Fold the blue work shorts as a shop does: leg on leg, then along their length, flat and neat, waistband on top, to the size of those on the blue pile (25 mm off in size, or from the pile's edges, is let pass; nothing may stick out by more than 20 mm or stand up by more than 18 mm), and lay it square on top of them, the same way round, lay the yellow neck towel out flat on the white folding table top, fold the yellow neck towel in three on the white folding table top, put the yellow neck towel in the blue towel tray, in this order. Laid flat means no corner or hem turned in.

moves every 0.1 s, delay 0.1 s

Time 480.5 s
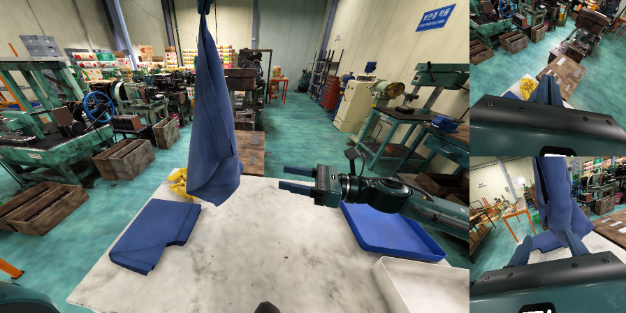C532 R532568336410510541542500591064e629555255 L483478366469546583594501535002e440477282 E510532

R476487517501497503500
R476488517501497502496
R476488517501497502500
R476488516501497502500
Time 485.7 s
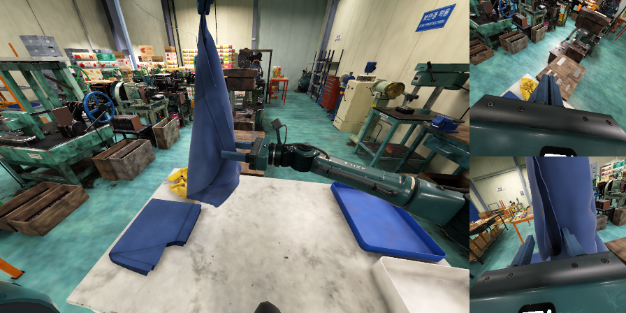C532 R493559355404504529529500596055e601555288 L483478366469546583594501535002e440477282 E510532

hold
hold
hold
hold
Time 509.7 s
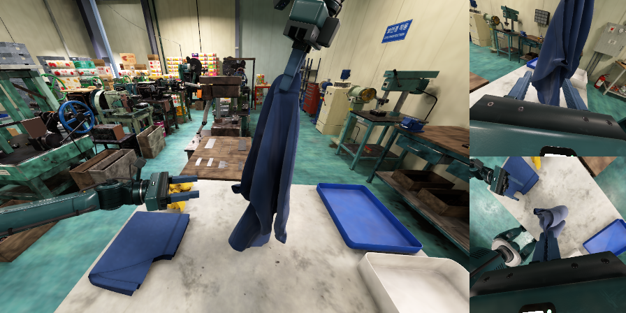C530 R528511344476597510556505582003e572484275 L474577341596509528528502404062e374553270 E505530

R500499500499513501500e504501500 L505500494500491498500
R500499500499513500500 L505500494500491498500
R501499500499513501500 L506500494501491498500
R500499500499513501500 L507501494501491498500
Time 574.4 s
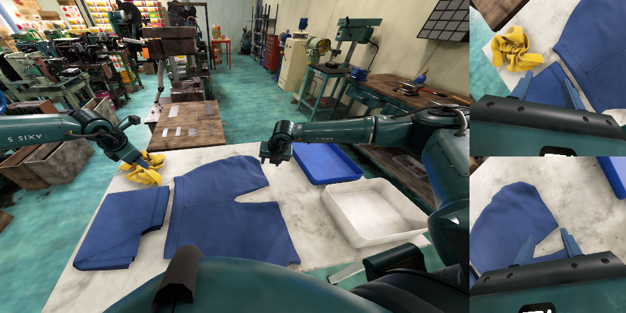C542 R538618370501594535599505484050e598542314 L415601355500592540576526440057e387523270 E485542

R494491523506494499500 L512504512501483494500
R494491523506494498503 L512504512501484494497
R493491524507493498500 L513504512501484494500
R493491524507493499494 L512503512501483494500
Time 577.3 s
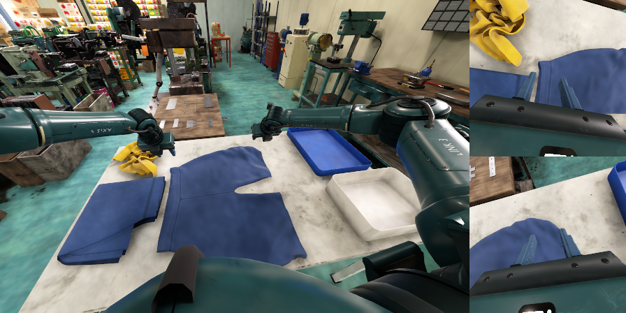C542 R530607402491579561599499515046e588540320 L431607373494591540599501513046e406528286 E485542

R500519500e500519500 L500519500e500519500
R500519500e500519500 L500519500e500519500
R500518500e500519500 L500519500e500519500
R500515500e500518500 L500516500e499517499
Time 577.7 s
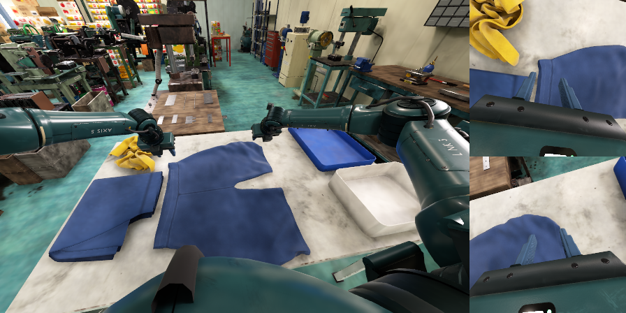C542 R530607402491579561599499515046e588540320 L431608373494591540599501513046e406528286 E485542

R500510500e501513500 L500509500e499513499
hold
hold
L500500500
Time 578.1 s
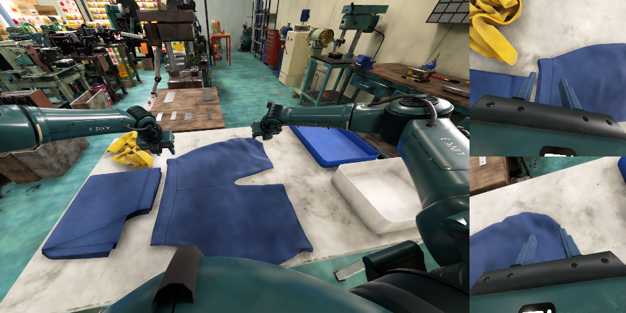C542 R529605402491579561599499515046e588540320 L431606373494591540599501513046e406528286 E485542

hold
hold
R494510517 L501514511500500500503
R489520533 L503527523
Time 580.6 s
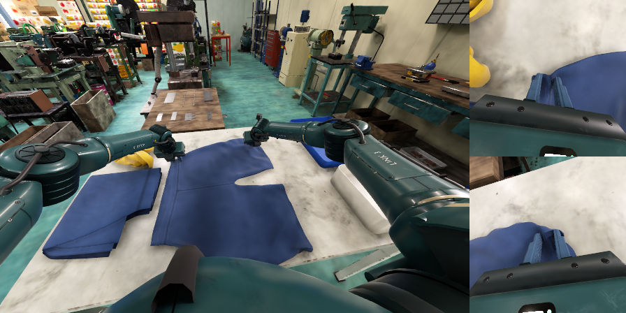C542 R522626418490578561599500516025e566555326 L433627385493591541599501514024e422549294 E485542

R497506499499500499493 L504505500499500500494
R497506499 L504505501
R498505499499500500495 L503505500499500499496
R497505499499500500500 L503505500
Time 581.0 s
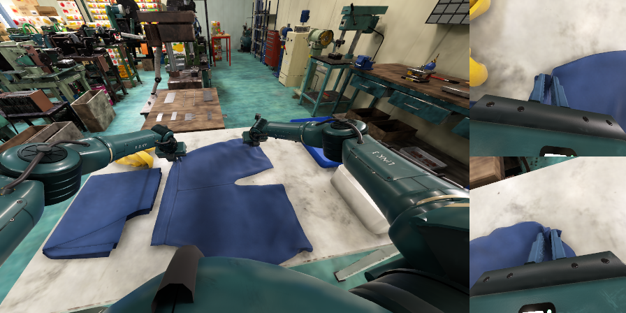C542 R521626418490578561599499516014e565555326 L435627385493591541599502514014e422549294 E485542

R497505499499500500497 L504505500499500499495
R497505499 L505504500
R497505499
R497505499 L502505500
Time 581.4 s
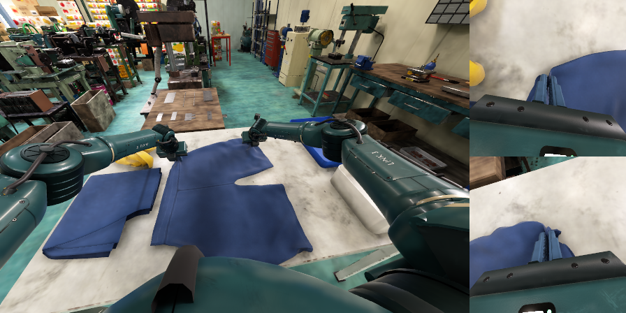C542 R520626417490578561599500516006e564555326 L436627386493591541599501514006e423549294 E485542

L502505500500500500500
L502505500500500500496
R499505499499500499497 L501505500499500500497
hold
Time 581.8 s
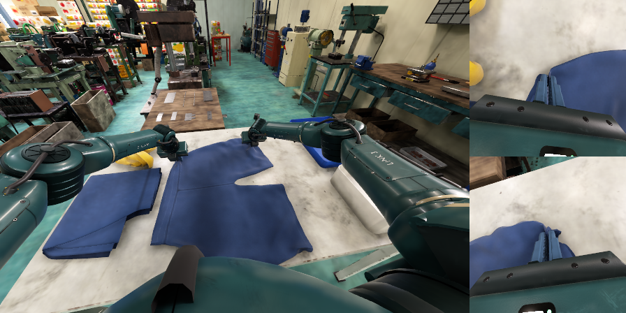C542 R520626417490578561599500516006e564555326 L436627386493591541599501514004e423549294 E485542

R499505499499500500500
hold
L501505499500500500507
L500505499500500500490
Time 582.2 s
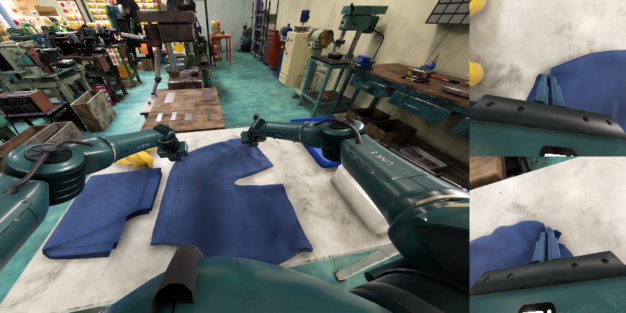C542 R519626417490579561599500516003e564555326 L436627386493591541599501514005e424549295 E485542

hold
hold
hold
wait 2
R499495496500500500500 L501497498501500500500
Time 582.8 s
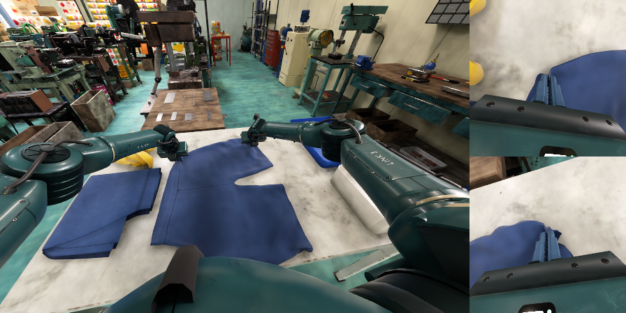C542 R519626417490579561599500516003e564555326 L436627386493591542599501514004e423549294 E485542

R499485494501500500500 L501489496503500500500
R500475493502500500500 L500482495504500500500
R500470493502500500500e517479499 L500479493504500501500
R501471492502500500500 L500479493504500501500
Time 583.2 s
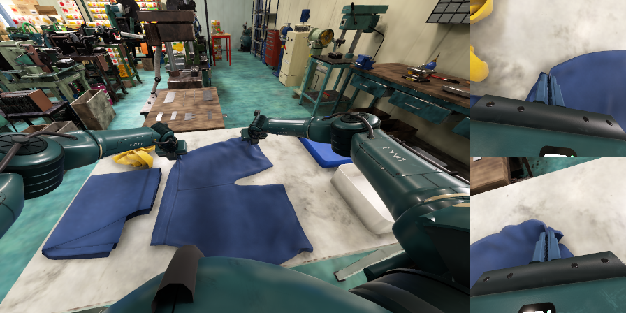C542 R519618414490577563599499516003e568551326 L437621384493589545599501514004e419544293 E485542

R501472491502500501500 L501480494505500501500
R502473491503500501500 L501480494505500501500e486483493
R502475491503500501500 L502482493505500501500
R502477491503500500500 L501484493506500500500
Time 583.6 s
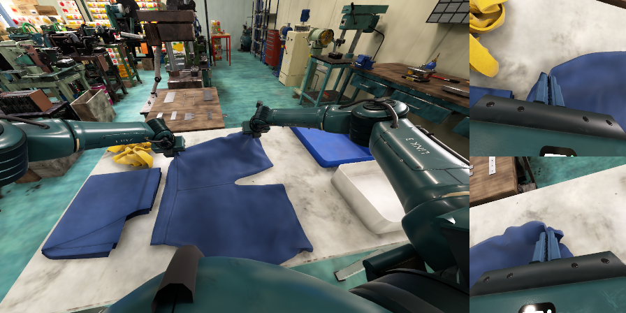C542 R520607411490575566599500516003e576544325 L437613381491585552599502514004e413535291 E485542

R501478490503500500500 L501485492506500501500e486489491
R502479488503500500500 L501485491505500501500
R502480487503500501500 L502484490505500501500e486493491
R503480486503500501500 L501485489506500501500
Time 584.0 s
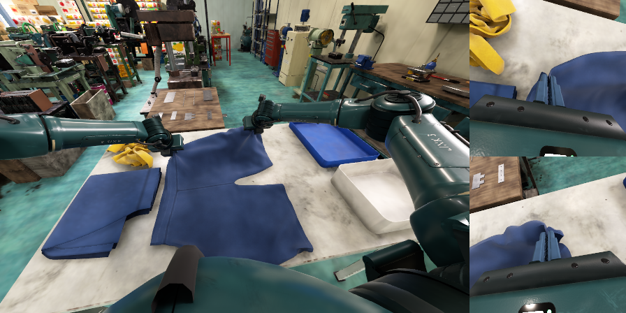C542 R521597406489572569599499516003e582539323 L438606377491581558599501514004e407530287 E485542

R503481486503500500500 L501486489506500501500
R503481485504500500500 L502488489506500501500
R503482484504500501500e513491493 L502489489505500501500
R503484482503500501500 L501488488505500501500
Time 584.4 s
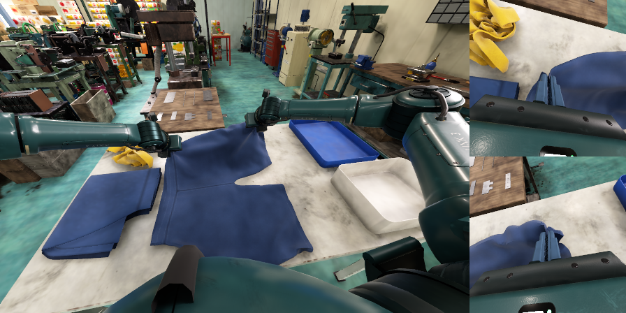C542 R522589400489568573599499516003e588536320 L439601373490575565599502514004e402527284 E485542

R503485481503500500500 L501488487505500501500
R503484480503500500500 L502488485505500501500
R503485478503500500500 L503491484504500500500e492493492
R504486475503500501500 L502491483504500500500
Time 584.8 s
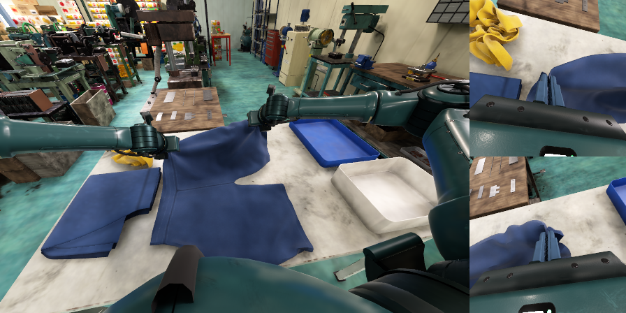C542 R523582392488564576599500516003e594532316 L439595367489570570599502514004e398524280 E485542

R505487475503500501500 L503491483505500501500
R504488476503500500500 L503491483505500501500
R503488477503500500500 L503492484505500501500
R502490479503500501500 L502493486504500501500
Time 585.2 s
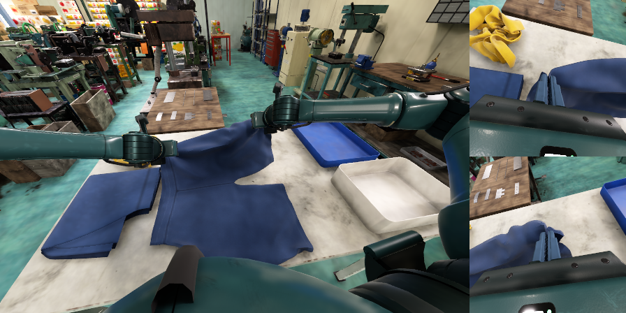C542 R525578383488561578599500516003e600532312 L440592361488566575599502514004e394522276 E485542

R503492483503500501500e508496493 L502494488504500501500
R502496490502500500500 L501496493
hold
R500500500
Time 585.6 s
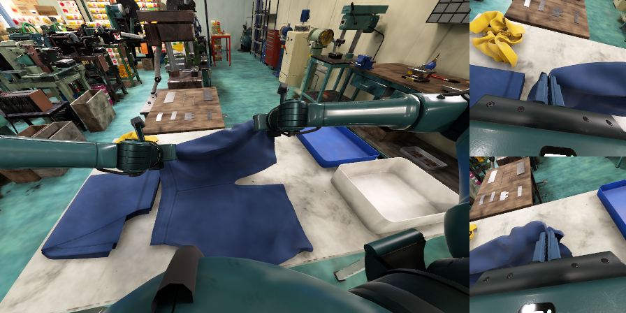C542 R526574376487558581599500516003e604531310 L441589356488561578599502514004e392522274 E485542

hold
hold
hold
hold
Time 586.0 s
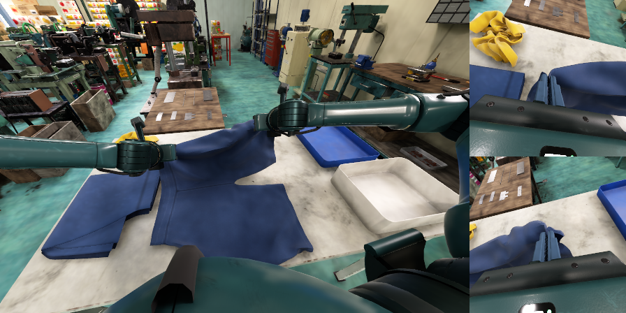C542 R526574376487558581599500516003e604531310 L441589356488561578599502514004e392522274 E485542

hold
B493501500
B480503499
B463504499
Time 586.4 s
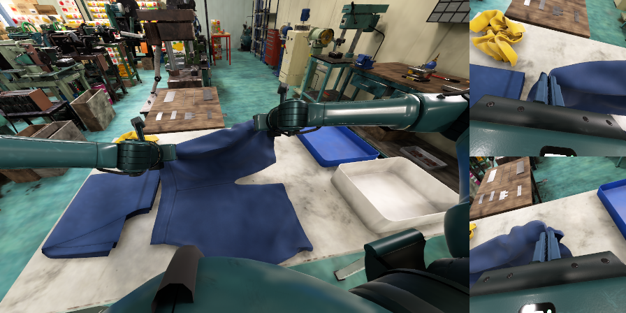C542 R526575375487558580599500516003e604531309 L441590356488562578599502514004e392522274 E485542

B451505499
B446506499
B447506498
B455505499
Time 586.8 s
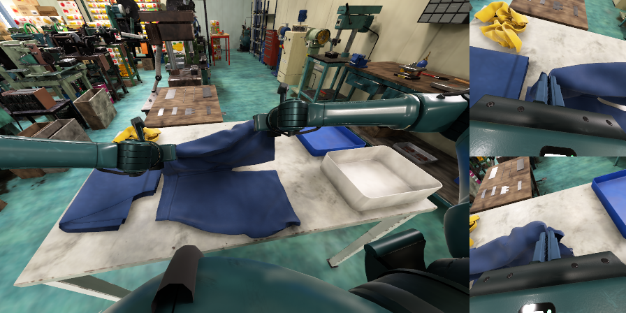C542 R526574376487558581599500516003e603531313 L441589356488561578599502514004e391522277 E485542

B469503499
B486502500
hold
hold
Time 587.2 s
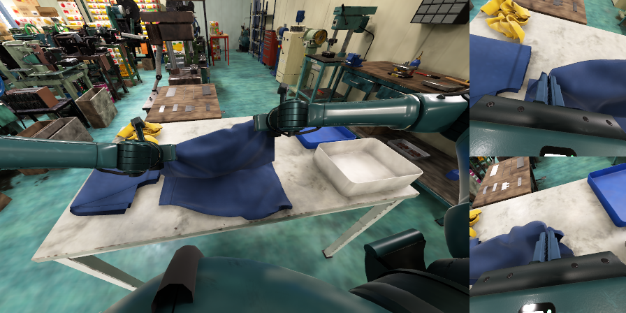C542 R526574376487558581599500516003e604531310 L441589356488561578599502514004e392522275 E485542

hold
hold
hold
hold
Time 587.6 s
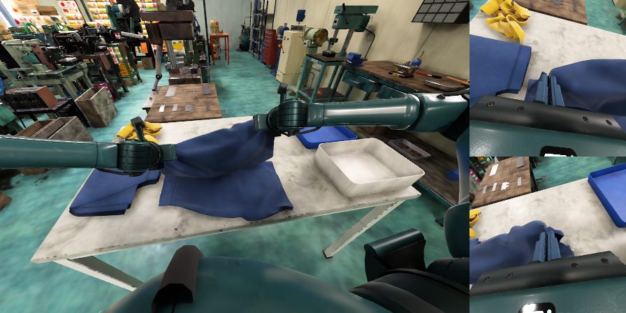C542 R526574376487558581599500516003e604531310 L441589356488561578599502514004e392522274 E485542

hold
hold
hold
hold
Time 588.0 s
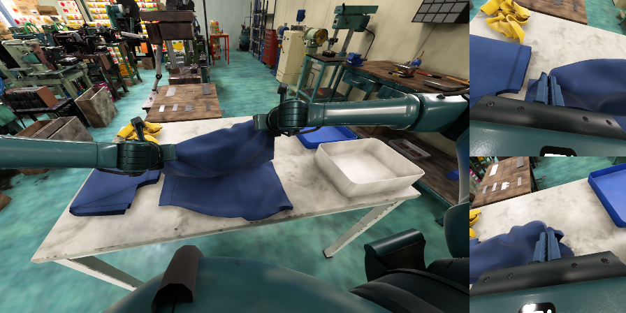C542 R526574376487558581599500516003e604531310 L441589356488561578599502514004e392522274 E485542

hold
hold
hold
hold
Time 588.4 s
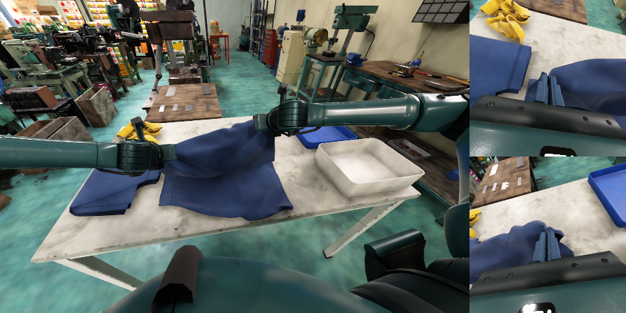C542 R526574376487558581599500516003e604531310 L441589356488561578599502514004e392522274 E485542

hold
hold
hold
hold
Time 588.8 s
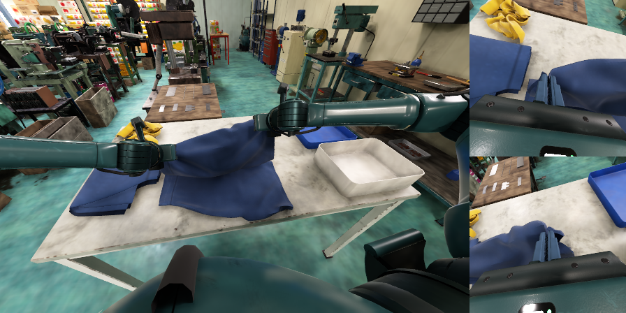C542 R526574376487558581599500516003e604531309 L441589356488561578599502514004e392522274 E485542

hold
hold
hold
hold
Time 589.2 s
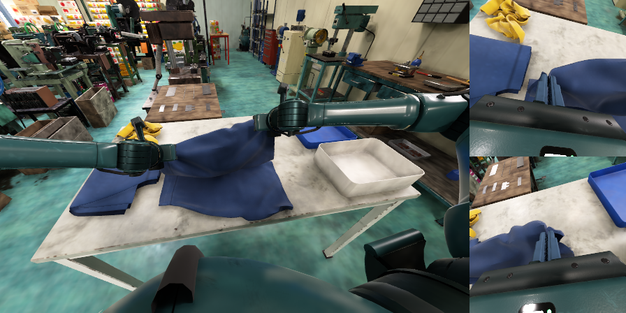C542 R526574376487558581599500516003e604531309 L441589356488561578599502514004e392522274 E485542

hold
hold
hold
hold
hold
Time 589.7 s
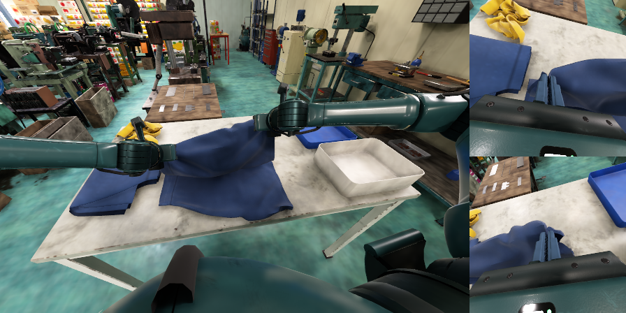C542 R526574376487558581599500516003e604531309 L441589356488561578599502514004e392522274 E485542

hold
R500504492500496500500 L501503497501504500500
R501509485501491500500 L501507494502508500500
R502512479501489500500 L502510492502510500500
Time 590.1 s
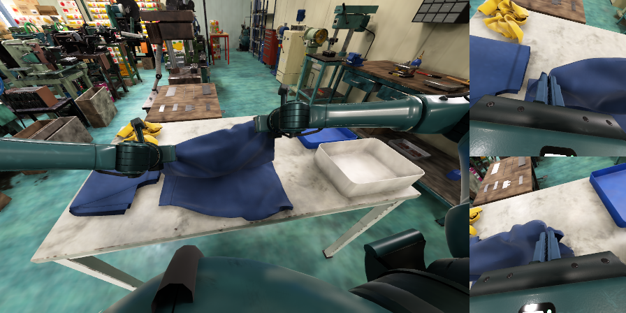C542 R526575374486558580598500518003e605531309 L441590355489561578599502512004e391523274 E485542

R502513478501489500500 L502510491502510499500e486514488
R502515476500489500500 L503511490502510499500e483520486
R502515476500489500500 L502511490502510499500e482523484
R502515475500489501500 L502511490502511500500e484523484
